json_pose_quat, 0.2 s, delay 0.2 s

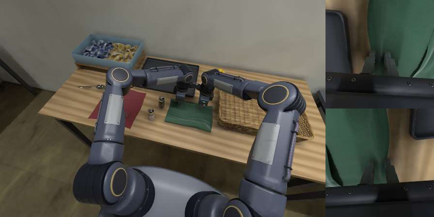R 591 -66 13, 0 0 -100, 100 0 0, 21. L 587 57 13, 1 0 -100, -100 1 -1, 18. Base. Head 15 55. Camera 43 19 709, 55 15 -82, 26 -97 0
{"right": {"position": [0.591, -0.066, 0.013], "rotation": [0.001, 0.708, 0.706, 0.002], "gripper": 0.021}, "left": {"position": [0.587, 0.057, 0.013], "rotation": [0.001, -0.705, 0.709, -0.002], "gripper": 0.018}, "base": [0.000, 0.000, 0.000], "head": [0.263, 0.960]}

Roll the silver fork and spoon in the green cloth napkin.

{"right": {"position": [0.587, -0.066, 0.011], "rotation": [0.000, 0.708, 0.706, 0.002], "gripper": 0.012}, "left": {"position": [0.583, 0.058, 0.011], "gripper": 0.012}, "head": [0.265, 0.959]}
